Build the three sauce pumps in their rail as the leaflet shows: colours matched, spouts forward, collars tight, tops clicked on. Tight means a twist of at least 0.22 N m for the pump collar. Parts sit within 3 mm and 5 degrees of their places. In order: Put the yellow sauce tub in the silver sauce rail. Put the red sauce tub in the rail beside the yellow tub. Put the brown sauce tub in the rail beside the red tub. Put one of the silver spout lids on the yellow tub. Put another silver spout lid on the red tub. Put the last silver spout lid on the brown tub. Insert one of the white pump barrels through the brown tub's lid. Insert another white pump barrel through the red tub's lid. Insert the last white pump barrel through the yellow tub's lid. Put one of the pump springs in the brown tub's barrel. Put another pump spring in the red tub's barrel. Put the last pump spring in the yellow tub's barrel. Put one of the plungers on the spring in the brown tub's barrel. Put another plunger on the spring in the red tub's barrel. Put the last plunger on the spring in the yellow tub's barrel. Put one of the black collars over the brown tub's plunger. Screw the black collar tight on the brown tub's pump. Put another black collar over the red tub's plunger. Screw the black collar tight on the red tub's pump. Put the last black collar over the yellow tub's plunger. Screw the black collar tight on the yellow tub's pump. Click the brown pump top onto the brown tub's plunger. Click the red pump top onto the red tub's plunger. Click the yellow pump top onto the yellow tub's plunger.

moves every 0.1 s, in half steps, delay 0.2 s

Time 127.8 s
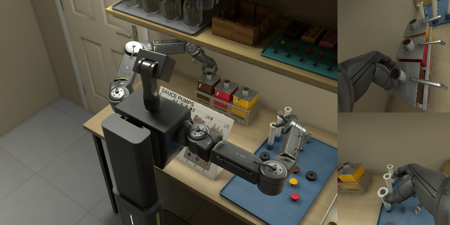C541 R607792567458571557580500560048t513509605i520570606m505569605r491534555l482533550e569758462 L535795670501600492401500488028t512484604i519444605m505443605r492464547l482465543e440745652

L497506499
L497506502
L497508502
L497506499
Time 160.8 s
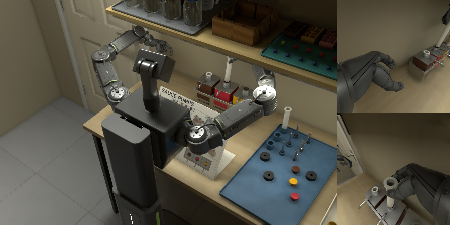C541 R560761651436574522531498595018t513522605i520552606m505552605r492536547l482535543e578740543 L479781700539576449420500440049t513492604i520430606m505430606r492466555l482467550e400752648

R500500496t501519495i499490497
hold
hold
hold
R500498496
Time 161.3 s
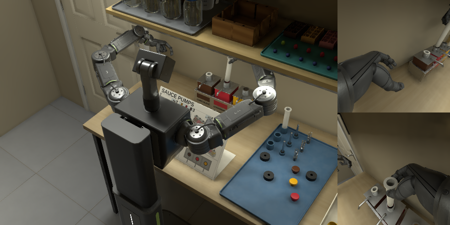C541 R560761651436574522531498595018t512522605i521552606m505552605r492536547l482535543e578740544 L479781700539576449420500440049t513492604i520430606m505430606r492466555l482467550e400752648

R499498494
R498498492
R498498492t503518494
hold
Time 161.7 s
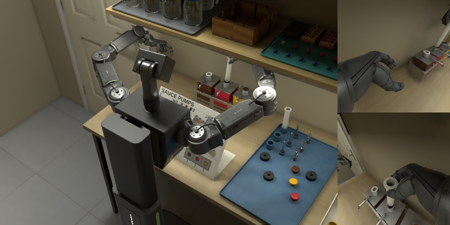C541 R560761651436574522531498595017t512522605i521552606m505553605r492536547l482535543e578740543 L479781700539576448420500440049t513492604i520430606m505430606r492466555l482467550e400752648

R500498493
hold
hold
hold
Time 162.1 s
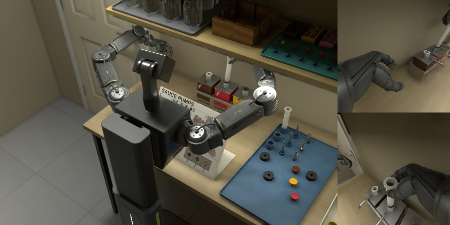C541 R560761650436574522531498595017t512522604i521552606m505553605r492536547l482535543e579740543 L479781700539576449420500440049t513492604i520430606m505430606r492466555l482467550e400752648

hold
Rt504518495
R501500497
R501502497
R501504497
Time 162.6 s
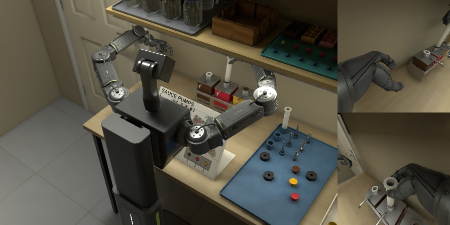C541 R560761650436574522531498595017t512522604i521552606m505552605r492536547l482535543e579740543 L479781700539576448420500440049t513492604i520430606m505430606r492466555l482467550e400752648

R501504497
R501504497e498498504
R501506497
R501508497
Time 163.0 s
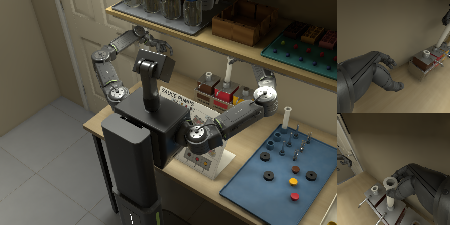C541 R560762650436574522531498595018t513522605i522552606m505552605r492536547l482535543e579740543 L479781700539576449420500440049t513492604i520430606m505430606r492466555l482467550e400752648

R499510498
R497510499
R496510500
R493510500
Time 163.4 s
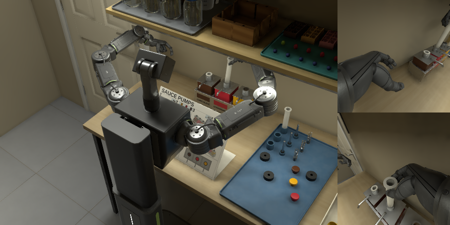C541 R560763650436574522531498595018t513522605i522552606m505552605r492536547l482535543e579740543 L479781700539576449420500440049t513492604i520430606m505430606r492466555l482467550e400752648

R494510501
R494510501
R494510501
R494510501
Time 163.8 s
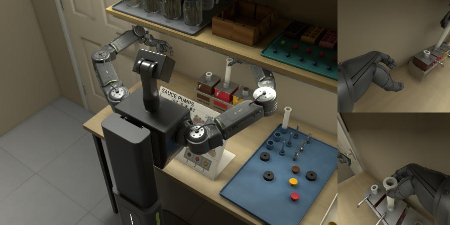C541 R559765651436574522531498595018t513522605i522552606m505552605r492536547l482535543e579741543 L479781700539576448420500440049t513492604i520430606m505430606r492466555l482467550e400752648

R494510501
R496510500
R497512499
R498510497
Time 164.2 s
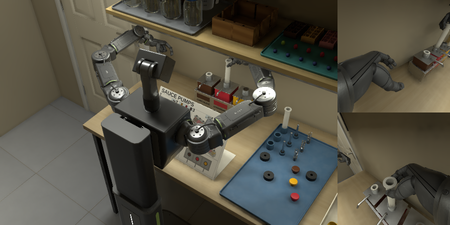C541 R558767652436574522531498595018t514522605i522552606m505552605r492536547l482535543e578742544 L479781700539576449420500440049t513492604i520430606m505430606r492466555l482467550e400752648

R500508496
hold
hold
hold
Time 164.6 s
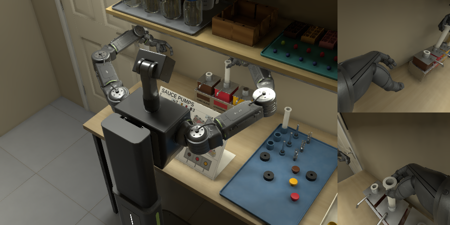C541 R558769652436574522531498595018t514522605i522552606m505552605r492536547l482535543e579743544 L479781700539576449420500440049t513492604i520430606m505430606r492466555l482467550e400752648

R499506498
R499518498
R498532497
R500542496t501519494i497489496
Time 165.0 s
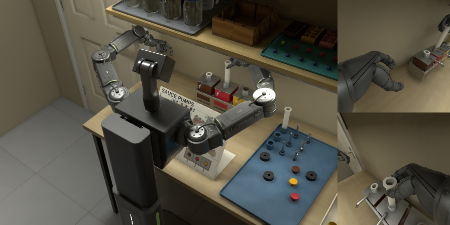C541 R558770652436574522531498595018t514522605i522552606m505552605r492536547l482535543e579743544 L479781700539576449420500440049t513492604i520430606m505430606r492466555l482467550e400752648

R500548496
R501552497e501524502
R500552496
R500550496
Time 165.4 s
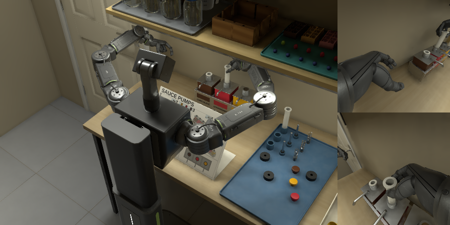C541 R558777652436574522531498595018t513522605i521552606m505552604r492536547l482535543e579746544 L479781700539577449420500440049t513492604i520430606m505430606r492466555l482467550e400752648

R500546496
R501542497
R501534497
R501524497
